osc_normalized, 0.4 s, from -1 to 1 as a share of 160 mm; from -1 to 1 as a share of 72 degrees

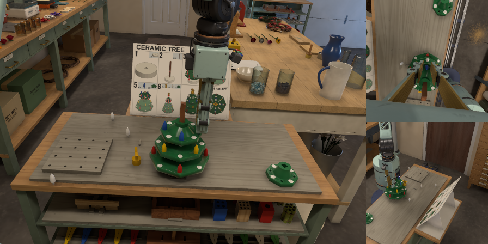R 431 -474 177, 0 0 -100, -100 -1 0, 27. Camera -282 -390 613, 85 -3 -52, 0 -100 6

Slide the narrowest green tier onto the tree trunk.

[-0.006, 0.002, 0.069, 0.000, 0.000, 0.000, 0.70]
